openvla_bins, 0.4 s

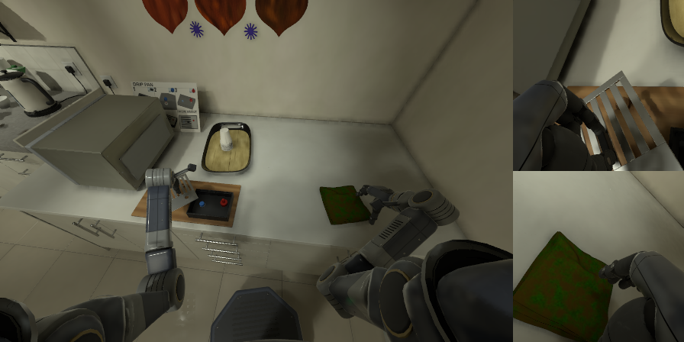R 409 135 643, 0 65 76, 0 -76 65, 96, tips 15 -12 123, 21 104 125, 4 106 125, -13 107 122, -28 104 102. L -347 78 750, 0 64 77, 56 64 -53, 9, tips 15 -31 124, 15 -64 125, 6 -45 62, -10 -43 56, -22 -42 51. Base. Head -6 49. Camera 716, 0 -65 -76

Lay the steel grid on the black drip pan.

128 128 128 128 128 128 255 128 128 128 128 128 128 128 128 128 128 128 128 128 128 128 194 144 119 127 71 62 0 128 128 128 128 128 128 128 128 128 128 128 128 128 128 128 128 128 128 128 128
